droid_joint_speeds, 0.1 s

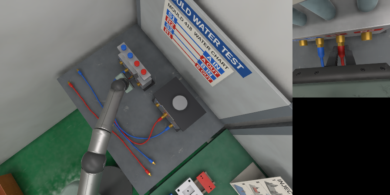R joints -19 61 2 50 -7 41 46, 801 263 57, 46 11 -88, -31 -91 -28, 16. Torso joints 446. Camera 578 -2 1137, 17 10 -98, 55 -84 1

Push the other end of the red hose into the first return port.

[0.00, 0.00, 0.01, 0.01, 0.01, -0.01, -0.01, 0.70, 0.000]
